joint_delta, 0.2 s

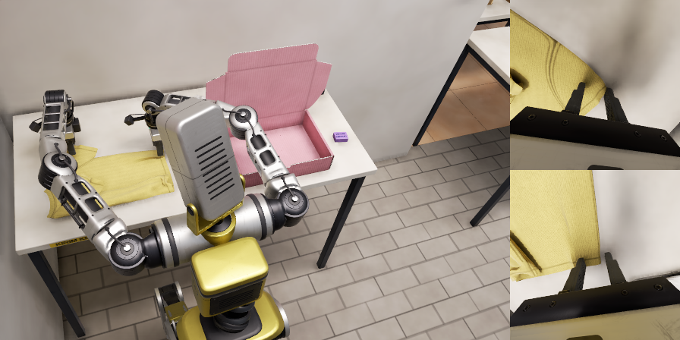R joints 102 -2 -102 57 -73 87 -30, 514 36 24, 0 0 -100, 100 -6 0, 36. L joints 104 27 -117 40 -66 87 -84, 606 311 24, 0 0 -100, 100 -6 0, 36. Torso joints 230. Base. Camera -536 227 1196, 56 -31 -77, -38 -92 9

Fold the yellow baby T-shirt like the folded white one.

R498506498516498494510500 L497501500501499497501500 B500500500
